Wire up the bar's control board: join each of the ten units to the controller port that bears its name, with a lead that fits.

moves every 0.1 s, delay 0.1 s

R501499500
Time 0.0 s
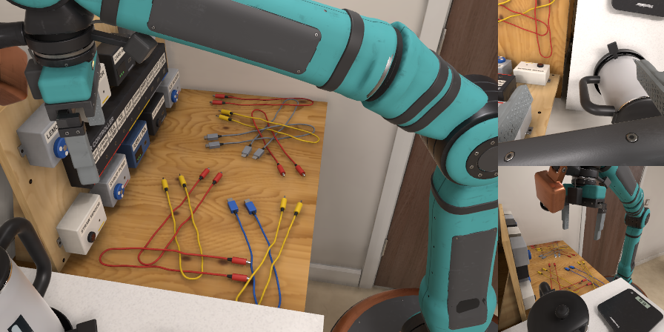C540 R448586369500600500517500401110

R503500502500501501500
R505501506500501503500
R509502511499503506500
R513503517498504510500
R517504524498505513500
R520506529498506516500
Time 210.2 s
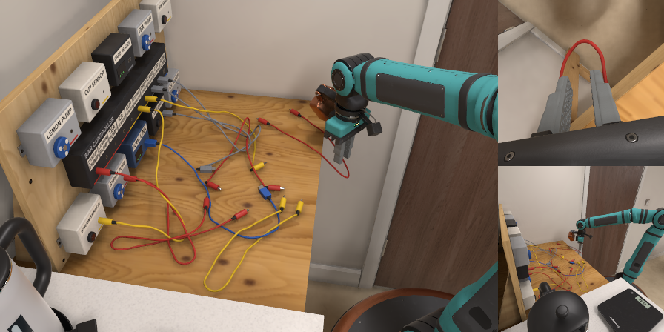C540 R554677476499600501427500432020

R491473529512504511500
R491477531513504511500
R491479531513503511500
R492482527512503510500
R493484523510502509500
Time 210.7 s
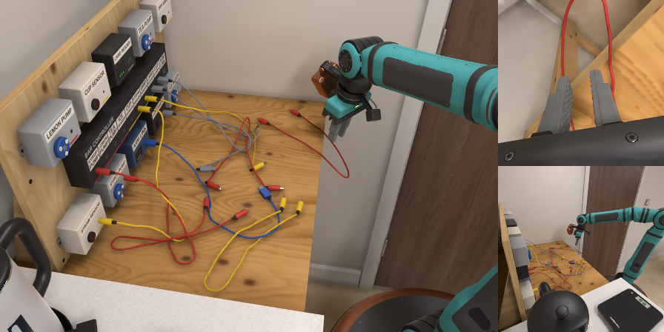C540 R550668486487598516424500435020

R495487518508502507500
R496490514507501505500
R498493509
R499496504503501502500
hold
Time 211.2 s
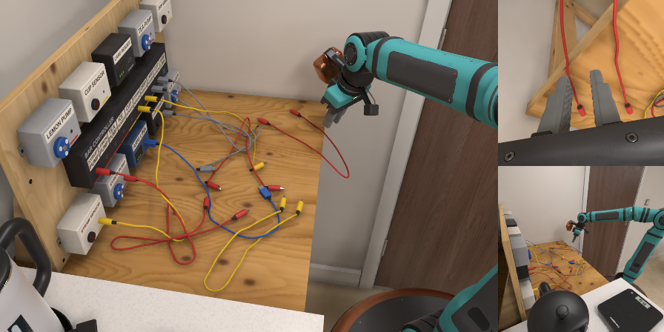C540 R548663493479594526422500437020

hold
hold
R500499503501500501500
R498500507503500503500
R495501512506499505500
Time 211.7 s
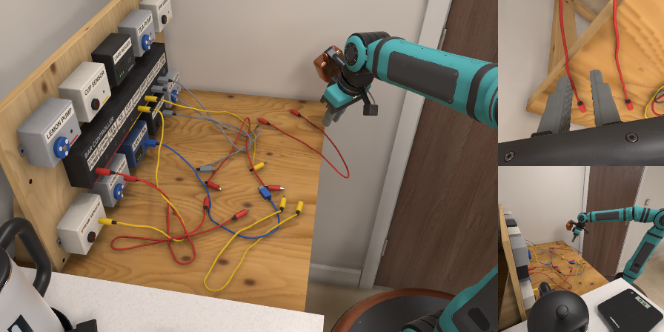C540 R547663494478594528422500438020

R493502517508499507500
R490502521511499509500
R489503525512499510500
R487503527514500511500
R486503529515500512500
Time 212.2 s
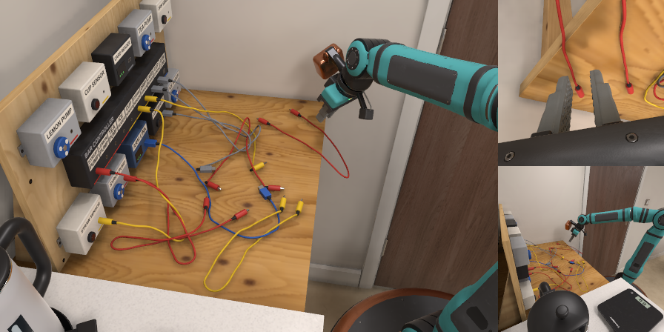C540 R544664501469587538423500437020

R485503530515500513500
R485503531515499513500
R485504531515499513500
R486504530515499512500
R486506528514500511500
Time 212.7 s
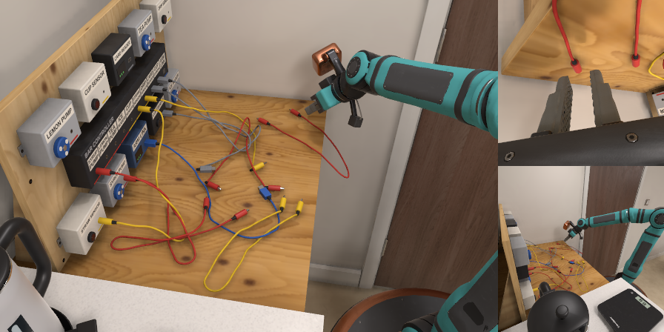C540 R537666513455572553423500436020

R487509526512500509500
R487512523508501507500
R489514520505500505500
R490514516
R492511512
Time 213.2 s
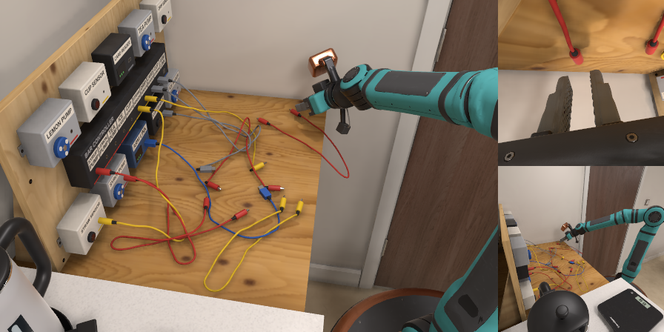C540 R532670523448560561423500436020

hold
R498503503501500500500
hold
hold
hold
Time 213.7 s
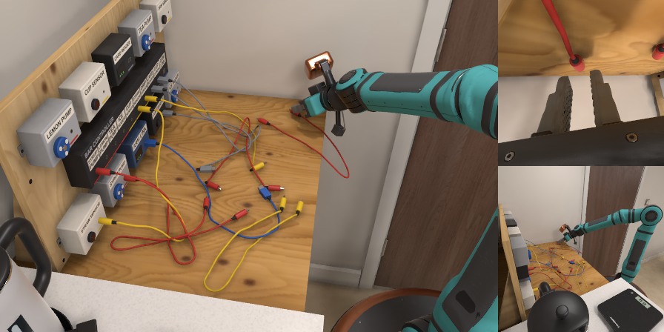C540 R530673525448559562424500436020

hold
R500499500
R499500502
R498503503
R497506504499500500500
R498508504
R499509502
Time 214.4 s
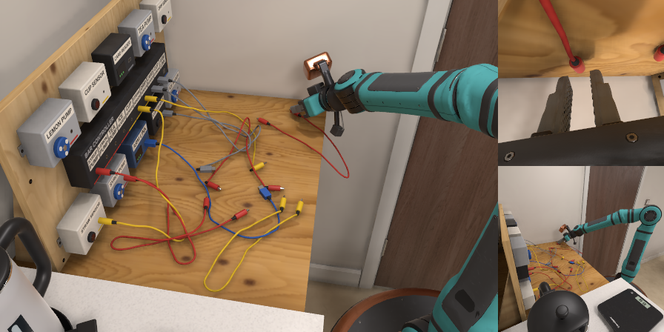C540 R529674526448559562424500436020

R500507501
R500506500
hold
hold
hold
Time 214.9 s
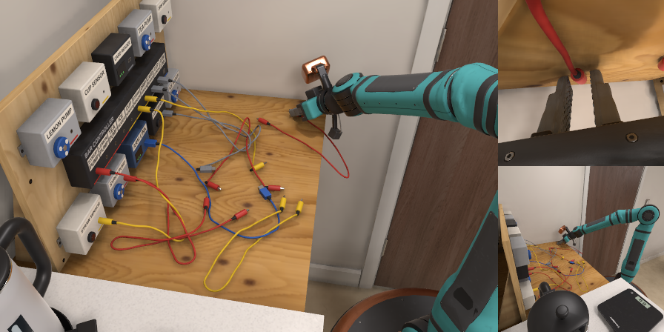C540 R529677527448560561423500436020

hold
R501498499500500501480
hold
hold
hold
R501499499
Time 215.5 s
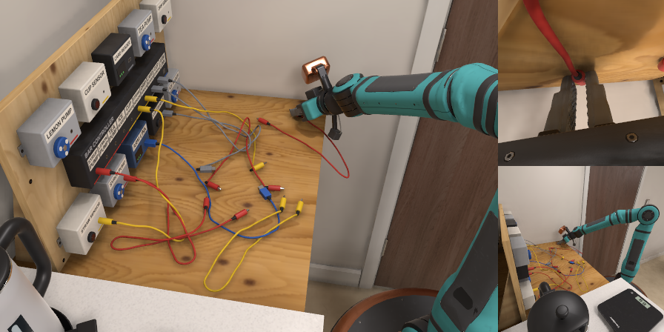C540 R528677527448559561424499436012

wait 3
R501494500
R501488500
R499479500500499500500
R497473500500496500500
R489473501500491500500
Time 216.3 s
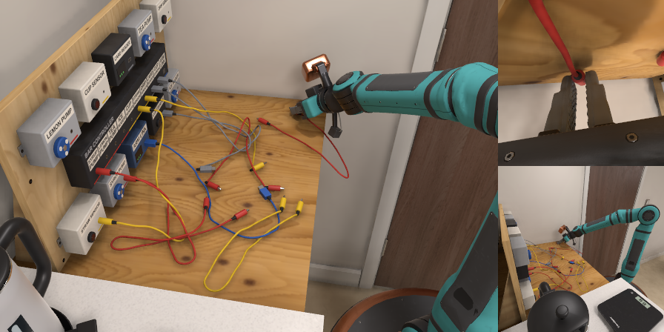C540 R528675527448559561424499435012

R482476503501484500500
R476482504500480500500
R473486504500477500500
R473488504500477500500
R472489504500476500500
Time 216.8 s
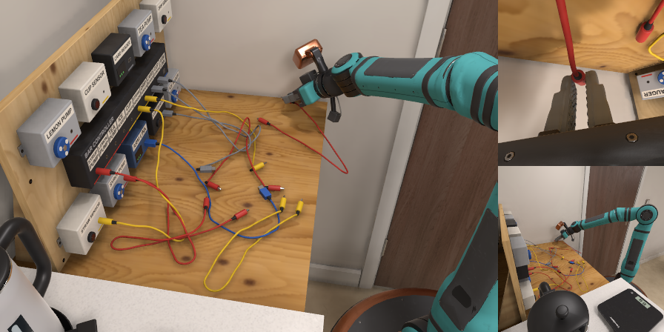C540 R522667528438560551437500423012

R470489505500476501500
R467491505500477500500
R463493507500480501500
R458495509500483500500
R456496511500487501500
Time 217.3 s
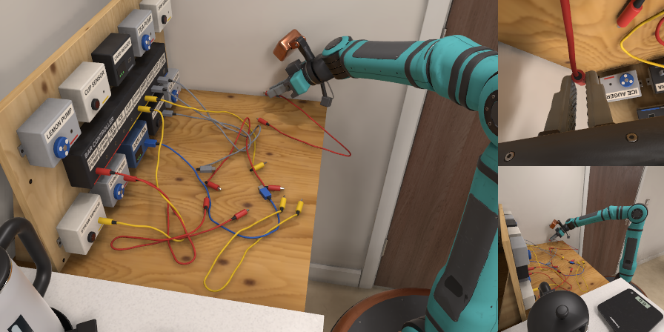C540 R509664531426560530463500407012

R454497512500490501500
R454498511500492501500
R454500512500493500500
R454501511500494500500
R454502511500495500500
